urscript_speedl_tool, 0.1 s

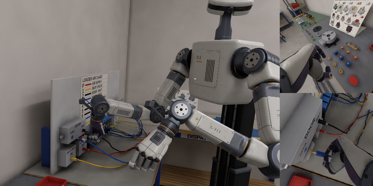R -236 431 1020, -43 85 -30, 25 43 86, 0, tips 17 37 106, 19 52 108, 6 45 63, -10 43 56, -22 42 51. L 15 346 654, -31 93 18, 52 0 86, 18, tips 17 -24 106, 17 -70 107, 6 -44 74, -10 -40 66, -22 -39 60. Base. Camera 574, 1 16 99, 100 -7 0

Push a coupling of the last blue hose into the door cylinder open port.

speedl(in_tool([0.000, 0.000, 0.000, 0.00, 0.00, 0.00]), a=5) # right
rq_move(255) # right
set_thumb([0.000, -0.020, 0.020]) # right
set_index([0.000, 0.020, 0.020]) # right
set_middle([0.000, 0.000, 0.000]) # right
set_ring([0.000, 0.000, 0.000]) # right
set_little([0.000, 0.000, 0.000]) # right
speedl(in_tool([0.000, 0.000, 0.000, 0.00, 0.00, 0.00]), a=5) # left
rq_move(206) # left
set_thumb([0.000, 0.000, 0.000]) # left
set_index([0.000, 0.000, 0.000]) # left
set_middle([0.000, 0.000, 0.000]) # left
set_ring([0.000, 0.000, 0.000]) # left
set_little([0.000, 0.000, 0.000]) # left
set_base([0.000, 0.000, 0.00])
